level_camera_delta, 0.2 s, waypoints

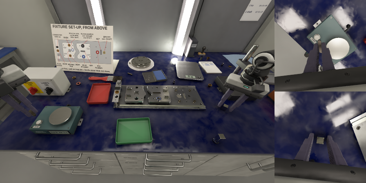R 444 458 342, 0 100 0, -79 0 61, 38. L -404 357 244, 0 100 0, 55 0 83, 9. Base. Head 0 46. Camera 486, 0 72 70, 100 0 0

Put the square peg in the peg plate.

R500500500500500500495 L500500500500500500498 B500500500
